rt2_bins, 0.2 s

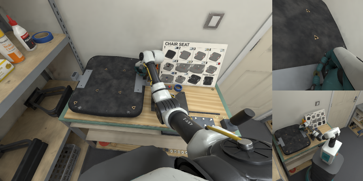R 637 -266 99, 0 0 -100, 91 42 0, 4, tips 18 32 107, 19 59 109, 7 44 65, -10 43 58, -22 41 53. Base. Head -20 50. Camera 74 -30 677, 59 -22 -78, -34 -94 0

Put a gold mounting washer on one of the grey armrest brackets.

0 129 128 128 128 128 128 254 128 128 128 128 128 128 128 128 128 128 128 128 128 128 128 128 128 128 128 128
